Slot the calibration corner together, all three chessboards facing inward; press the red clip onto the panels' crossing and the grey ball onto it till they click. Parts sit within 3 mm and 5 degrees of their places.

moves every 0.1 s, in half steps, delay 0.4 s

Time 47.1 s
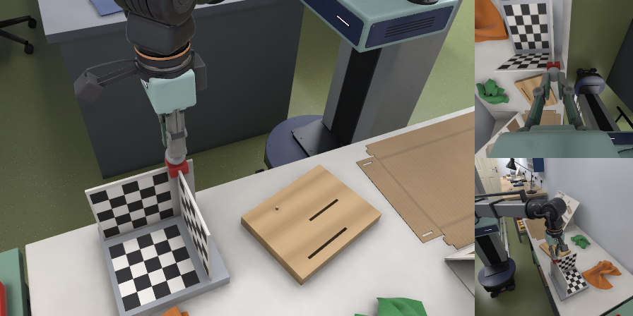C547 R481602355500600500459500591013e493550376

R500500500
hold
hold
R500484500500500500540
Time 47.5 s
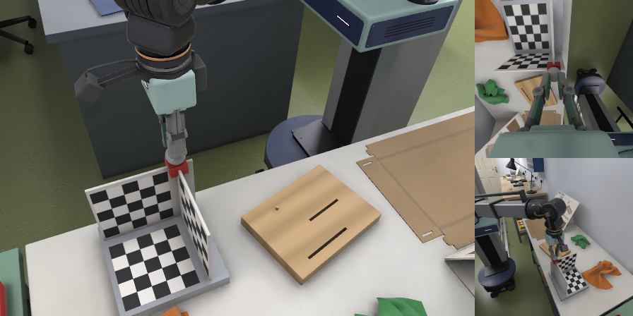C547 R481602355500600500459500591013e493550376

R500466500500500500540
R500440500500500500540
R500424500500500500540
R500420500500500500540
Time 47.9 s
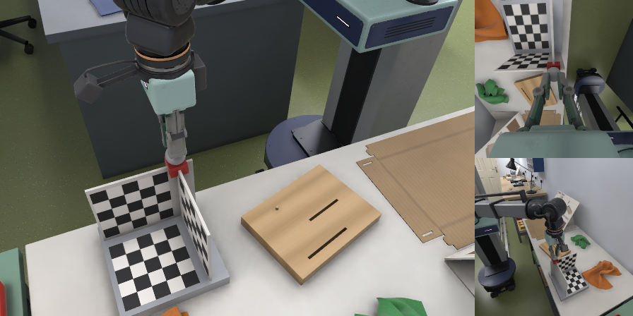C547 R481601355500600500459500591013e493549376

R500430500500500500539
R500448500
R500466500
R498480498
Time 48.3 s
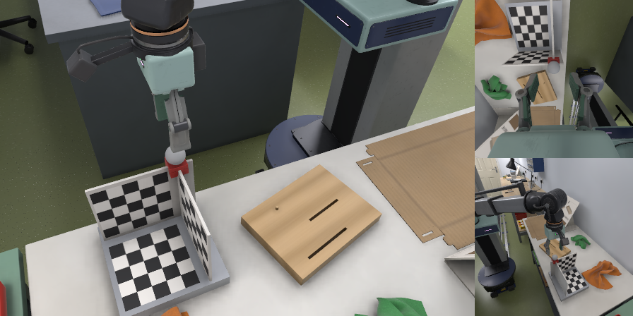C547 R481590355500600500459500591075e492540376

hold
R500496500
hold
hold
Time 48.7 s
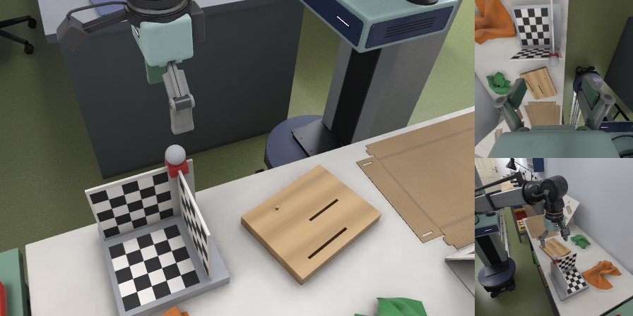C547 R480583355500600500459500591095e492533376

hold
hold
hold
hold
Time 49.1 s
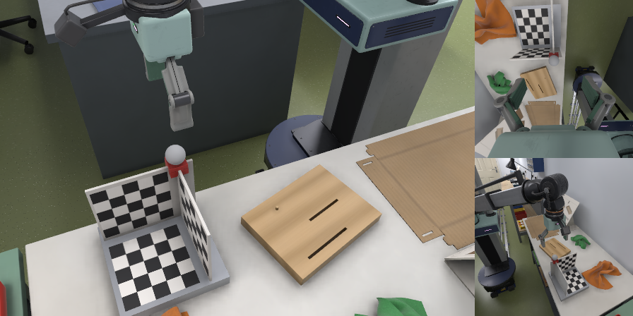C547 R480583355500600500459500591095e492533376

hold
hold
hold
hold
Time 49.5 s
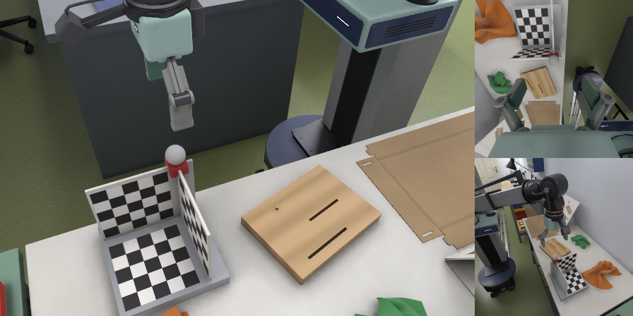C547 R481583355500600500459500591095e492533376

hold
hold
hold
hold
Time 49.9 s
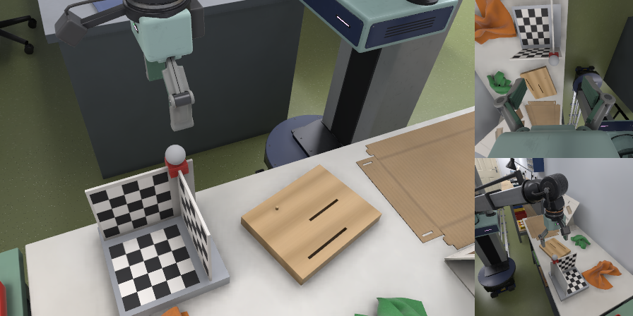C547 R480583355500600500459500591095e492533376

done
